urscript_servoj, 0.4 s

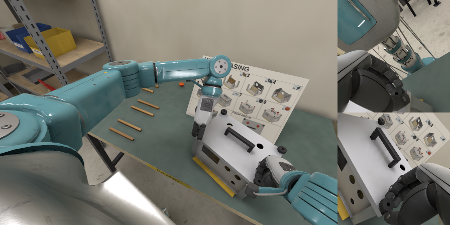R joints 62 30 -77 131 29 -97 75, 383 -58 1005, 0 0 -100, 98 22 0, 13, tips 8 32 123, 23 62 125, 6 58 123. L joints 75 31 -74 78 108 -105 -107, 421 170 1006, 0 0 -100, 92 39 0, 14, tips 22 -32 124, 24 -62 125, 6 -62 125. Torso joints 384. Base. Head 39 47. Camera 106 50 1441, 54 43 -73, 63 -78 0
servoj([1.0806, 0.5275, -1.3487, 2.2925, 0.5064, -1.6959, 1.3135]) # right
rq_move(221) # right
set_thumb([0.008, 0.032, 0.123]) # right
set_index([0.023, 0.062, 0.125]) # right
set_middle([0.006, 0.058, 0.123]) # right
servoj([1.3040, 0.5445, -1.2933, 1.3686, 1.8806, -1.8276, -1.8649]) # left
rq_move(217) # left
set_thumb([0.022, -0.032, 0.124]) # left
set_index([0.024, -0.062, 0.125]) # left
set_middle([0.006, -0.062, 0.125]) # left
set_torso([0.384])
set_base([0.000, 0.000, 0.0000])
set_head([0.6774, 0.8121])

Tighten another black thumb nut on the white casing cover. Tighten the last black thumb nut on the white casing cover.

servoj([1.0820, 0.5156, -1.3489, 2.2910, 0.5045, -1.7000, 1.3214]) # right
rq_move(209) # right
set_thumb([0.009, 0.031, 0.123]) # right
set_index([0.024, 0.065, 0.125]) # right
set_middle([0.006, 0.061, 0.124]) # right
servoj([1.3062, 0.5360, -1.2963, 1.3646, 1.8800, -1.8300, -1.8699]) # left
rq_move(203) # left
set_thumb([0.022, -0.030, 0.124]) # left
set_index([0.024, -0.065, 0.124]) # left
set_middle([0.006, -0.065, 0.125]) # left
set_base([0.000, 0.000, -0.0001])
set_head([0.6759, 0.8121])
